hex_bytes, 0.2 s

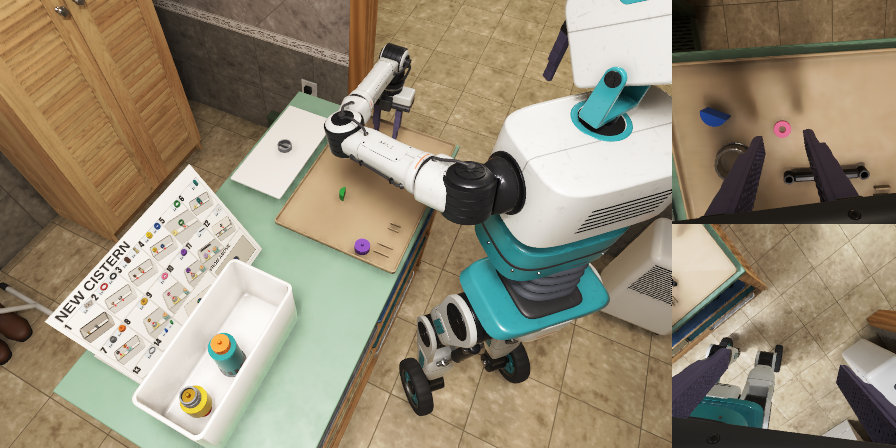R 558 670 885, 0 100 0, 95 0 30, 128. L 146 965 971, 0 100 -1, 93 -1 -38, 47. Base. Camera 1849, 0 83 55, 100 0 0

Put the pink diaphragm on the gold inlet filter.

800800800800800800000810801805800800800A2F800800800
